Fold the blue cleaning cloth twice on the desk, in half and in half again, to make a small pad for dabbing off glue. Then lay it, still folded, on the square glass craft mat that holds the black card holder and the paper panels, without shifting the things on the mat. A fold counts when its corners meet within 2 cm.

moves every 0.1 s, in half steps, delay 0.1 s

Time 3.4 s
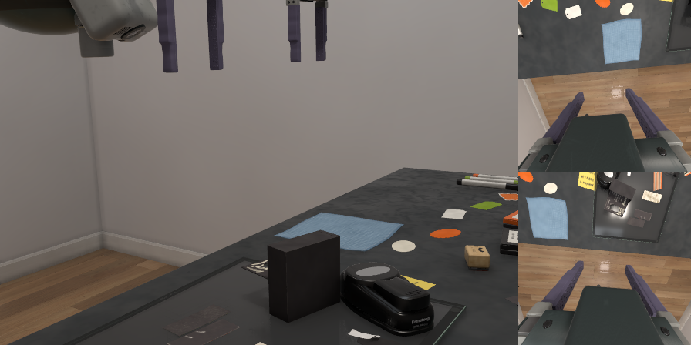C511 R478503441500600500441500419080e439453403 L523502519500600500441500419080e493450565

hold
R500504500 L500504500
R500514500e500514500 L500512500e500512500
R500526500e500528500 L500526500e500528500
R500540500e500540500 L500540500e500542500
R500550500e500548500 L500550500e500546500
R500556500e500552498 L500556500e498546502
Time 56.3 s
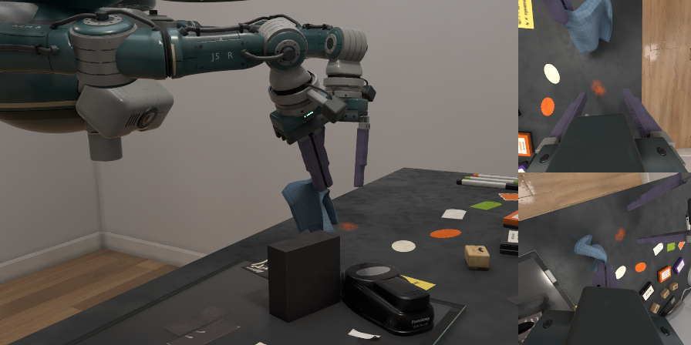C511 R523549460527589538584459536002e451496431 L532555491492599489419500559069e506492544

R505500511505496482500
R504502514508494474500e478528435
R504502518509494470500e472528438
R503502521510492467500
R505500522510492467500
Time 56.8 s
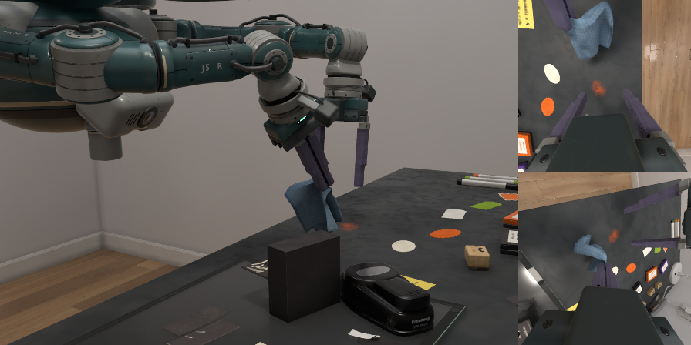C511 R524549462539582542575445537002e448501420 L532555491492599489419500559069e506491544

R504502518511492466500
R499506513511494466500
R490518498514496468500
R479526483515500469500
R468532468515502474500
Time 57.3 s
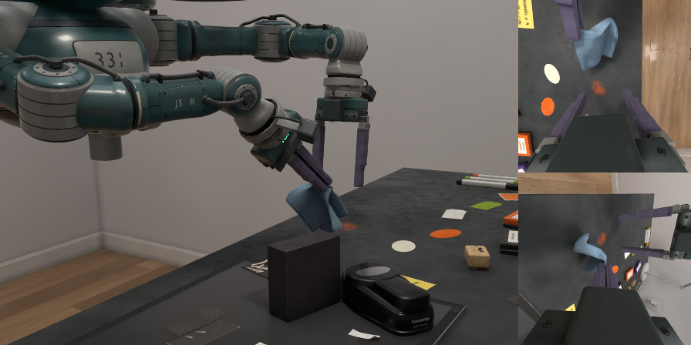C511 R524550466557564551554423535002e440511410 L532555491492599489419500559069e506491544

R462532460511502480500
R461528452507502486500
R462524449503502492500
R466518454500502496500
R474512466
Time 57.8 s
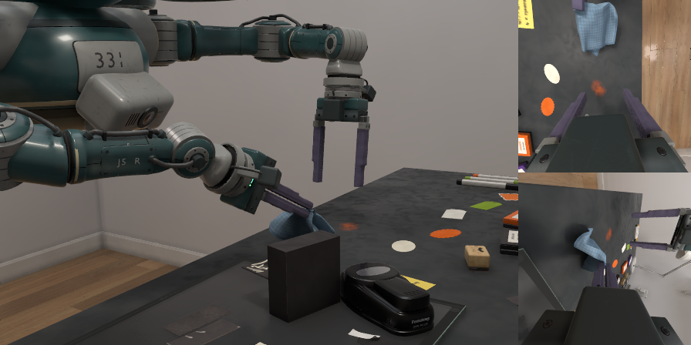C511 R515558456567550555542413527002e424521400 L532555491492599489419500559069e506491544

R486506482
R495504494498500501500
hold
R500500500
hold
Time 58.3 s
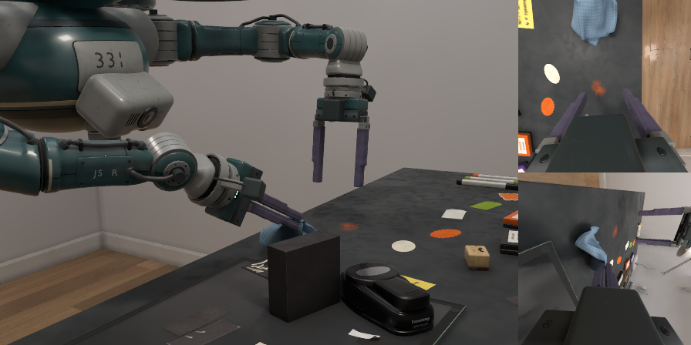C511 R511559451568550554541413528002e420521398 L532555491492599489419500559069e506491544

hold
R493504485499506503500
R484510470498512505500
R476514456498518510500
R473514449499520512500
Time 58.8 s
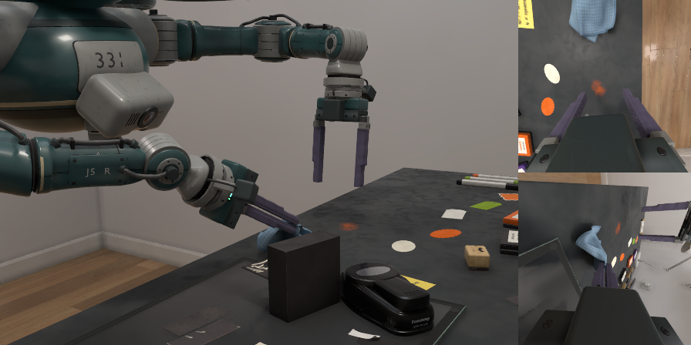C511 R509561447569552550545415526002e418521396 L532555491492599489419500559069e506491544

R469514446497522512500
R466514443494522511500
R462514445493522510500
R463514446496520511500
R461512447496518511500
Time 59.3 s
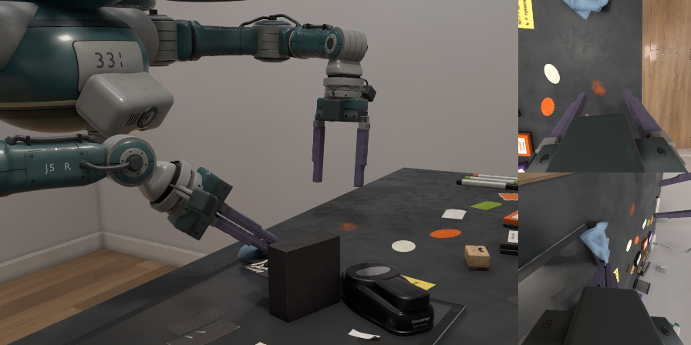C511 R502563435572559536556420521002e408522392 L532555491492599489419500559069e506491544

R461512447496516511500
R461512452496514511500
R463514455496512511500
R468510462497510508500
R474508470498508505500
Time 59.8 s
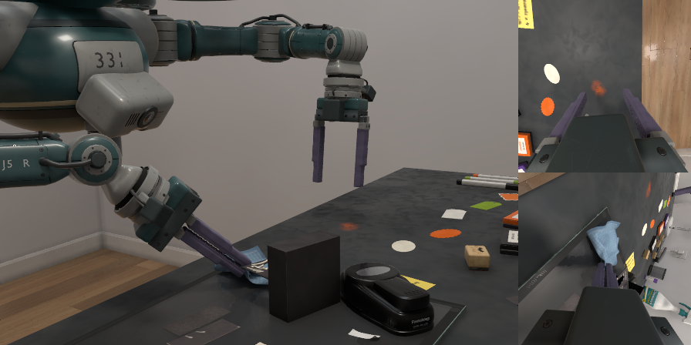C511 R492567422570567523566426515002e399520389 L532555491492599489419500559069e506491544

R485506485500504504500
R495504494
hold
hold
hold
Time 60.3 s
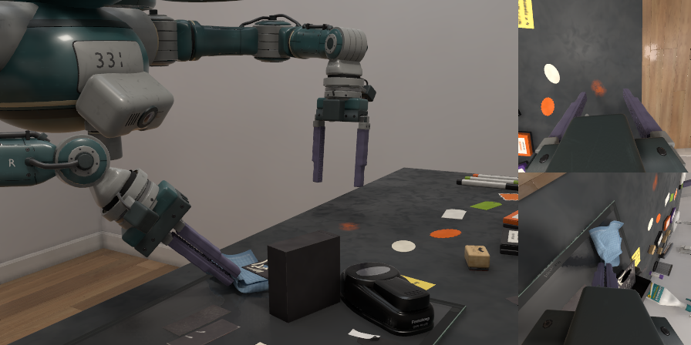C511 R489568419569569521568428513002e396518388 L532555491492599489419500559069e506491544

L484502474502500499487
L465504446506500499500
L446506419510500498500
L439506407512500497500
L434506400512500497500
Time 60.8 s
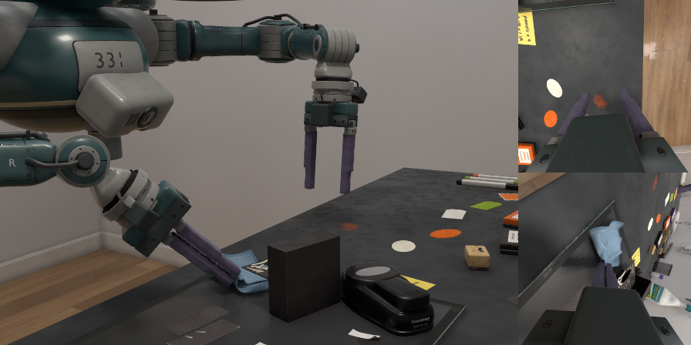C511 R489568419569569521568428513002e396518388 L526556482493599493419498559056e509492537

L430506397513500499500e508496391
L429506396513500499500
L432508397512502497500
L436516406510502498500
L441524417508500499500
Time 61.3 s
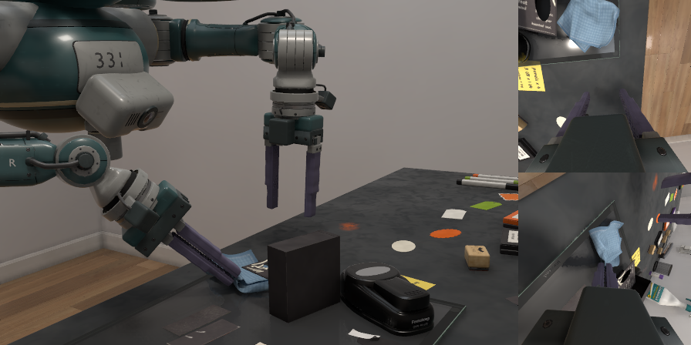C511 R489568419569569521568428513002e396518388 L508558454495600505419493559056e510492510

L453528433
L464526448502500499500
L482516473
hold
L500502500500500500500
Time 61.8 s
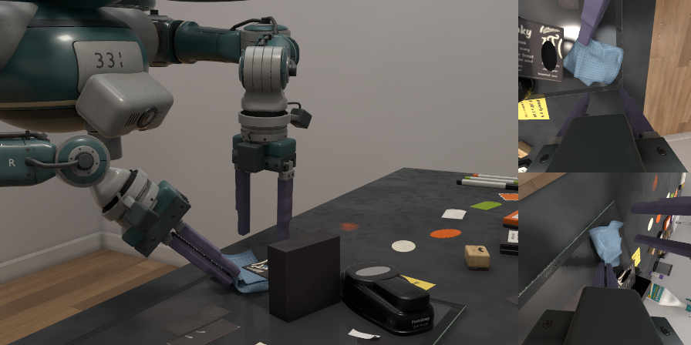C511 R489568419569569521568428513002e396518388 L498563442496599509419491558056e502496491

hold
hold
hold
L499510498
L497528497
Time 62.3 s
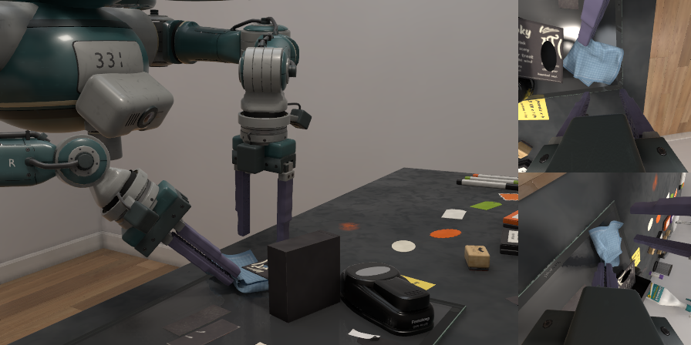C511 R489568419569569521568428513002e396518388 L498563442496599509419491558056e502496491

L496540495
L496538495
L497526497
L498514501
L500506500
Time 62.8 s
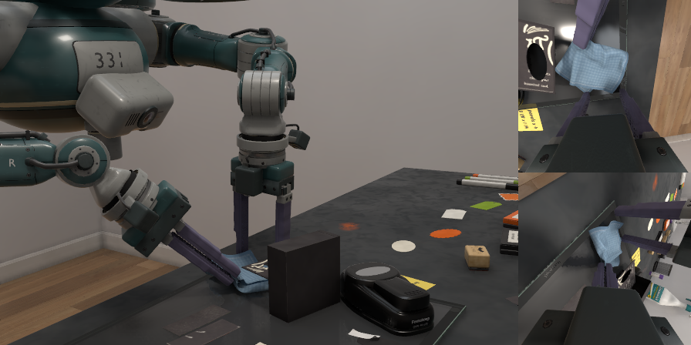C511 R489568419569569521568428513002e396518388 L498571441496599509419491558056e501500490

hold
L500502500
L500504500
L497504503
L494504507
R498500501 L490504511
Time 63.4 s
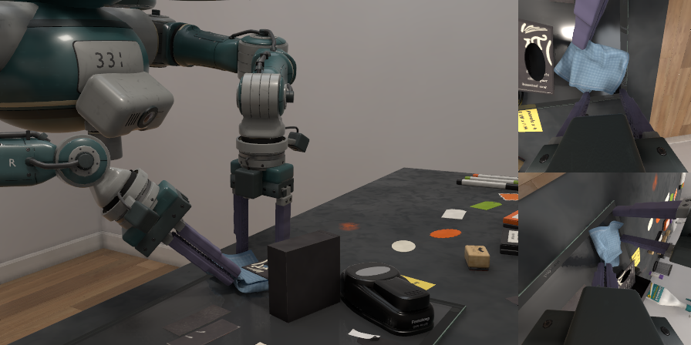C511 R489568419569569521568428513002e396518388 L497571441496600509419492558056e501501490

L484502514
L483502516
L481502517
L485502515
L486502513
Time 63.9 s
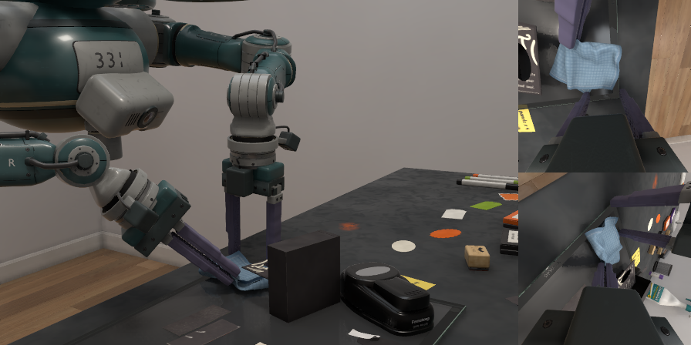C511 R489568419569569521568428513002e396518388 L495571444496600509419492558056e502501493

L489502509
hold
hold
R500500500
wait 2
L501484502
L502468499500504500494
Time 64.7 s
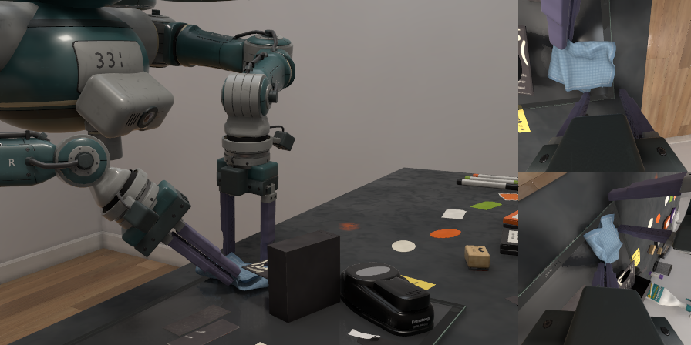C511 R489568419569569521568428513002e396518388 L493571445496600509419492558056e503501494

L511466491498516496500
L518478481496528495500
L524486476493536494500
L526488475493538494500
L525490478493538494500
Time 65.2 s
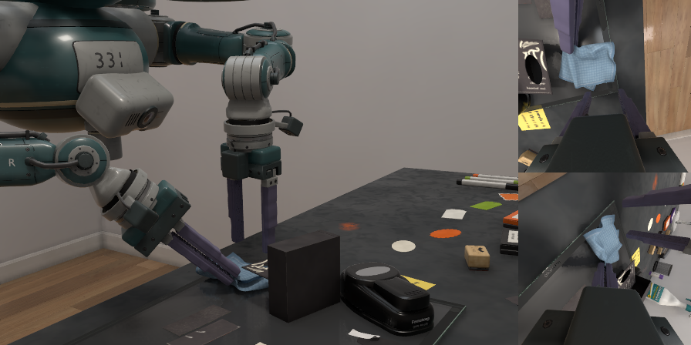C511 R489568419569569521568428513002e396518388 L496565442500600507429495570050e503497493

L523492477493534494500
L520492480493528494500
L517494484496522495500
L509496491497514497500
L503500497
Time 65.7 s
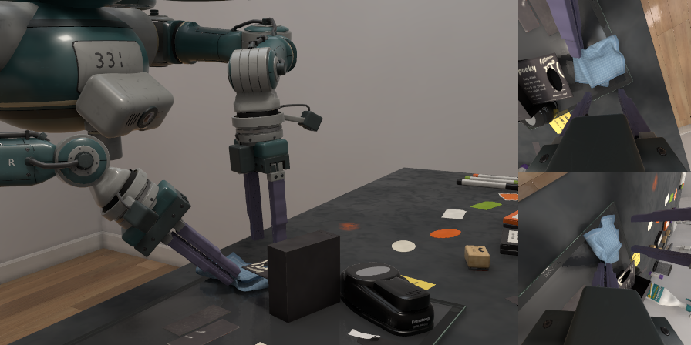C511 R489568419569569521568428513002e396518388 L501563438505600501449502586050e503496492

hold
hold
L496502502501484502467
L493502503502466504500
L491502504501450506500
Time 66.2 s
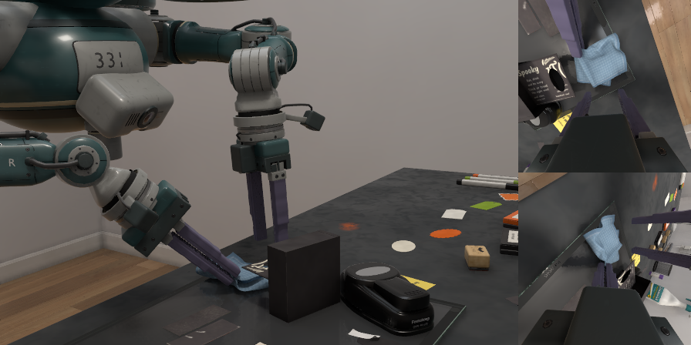C511 R489568419569569521568428513002e396518388 L501563437506600500450503587050e503496492

L489504505501442508500e499500498
L489504505501438508500
L488504503501436508500
L487504506501436508500
L487504506501436508500
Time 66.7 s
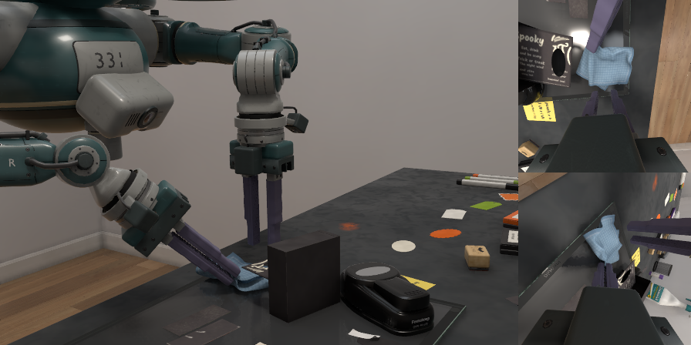C511 R489568419569569521568428513002e396518388 L499564438499600502416498554019e502497492

L487504506501440508500
L488504503501444506500
L491504504501452506500
L495502502502464504500
L496502502501480502500
